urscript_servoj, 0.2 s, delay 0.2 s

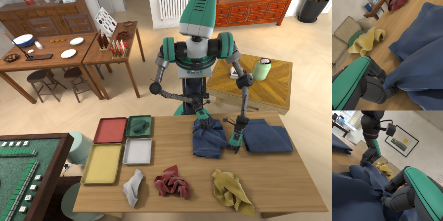R joints 50 27 -95 100 -38 -61 100, 487 56 43, 61 20 -77, 73 24 64, 2, tips 14 34 125, 20 52 126, 5 51 126, -13 48 122, -28 49 109. L joints 46 29 -43 65 50 -47 -7, 638 193 16, 5 -2 -100, -90 42 -5, 0, tips 15 -30 125, 19 -45 123, 5 -46 126, -12 -47 122, -27 -88 110. Torso joints 285. Base. Camera 1131 -152 1108, -61 -8 -79, -1 100 -9
servoj([0.8802, 0.4636, -1.6560, 1.7388, -0.6547, -1.0629, 1.7478]) # right
rq_move(249) # right
set_thumb([0.014, 0.034, 0.125]) # right
set_index([0.020, 0.052, 0.126]) # right
set_middle([0.005, 0.051, 0.126]) # right
set_ring([-0.013, 0.048, 0.122]) # right
set_little([-0.028, 0.049, 0.109]) # right
servoj([0.8104, 0.5063, -0.7454, 1.1426, 0.8801, -0.8275, -0.1265]) # left
rq_move(254) # left
set_thumb([0.015, -0.030, 0.125]) # left
set_index([0.019, -0.045, 0.123]) # left
set_middle([0.005, -0.046, 0.126]) # left
set_ring([-0.012, -0.047, 0.122]) # left
set_little([-0.027, -0.088, 0.110]) # left
set_torso([0.285])
set_base([0.000, 0.000, 0.0000])

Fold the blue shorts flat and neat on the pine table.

servoj([0.8953, 0.4904, -1.6406, 1.7889, -0.6011, -1.0794, 1.7051]) # right
rq_move(255) # right
set_thumb([0.018, 0.060, 0.115]) # right
set_index([0.020, 0.037, 0.120]) # right
set_middle([0.005, 0.044, 0.122]) # right
set_ring([-0.013, 0.047, 0.121]) # right
servoj([0.7887, 0.5612, -0.7604, 1.2379, 0.8662, -0.8200, -0.0549]) # left
rq_move(255) # left
set_thumb([0.017, -0.055, 0.116]) # left
set_index([0.020, -0.036, 0.119]) # left
set_middle([0.005, -0.040, 0.122]) # left
set_ring([-0.012, -0.048, 0.122]) # left
set_little([-0.027, -0.089, 0.110]) # left
set_base([0.000, 0.000, -0.0002])
